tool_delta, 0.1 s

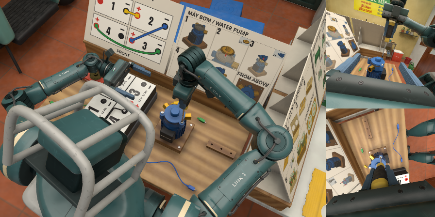R 101 851 552, 1 100 0, -49 1 -87, 29. L -56 919 666, 88 1 -47, -47 -1 -88, 110. Base. Camera 1163, 3 85 52, 100 -3 0

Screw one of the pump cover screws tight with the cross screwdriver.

R500500505500500530471 L500499500500500500500
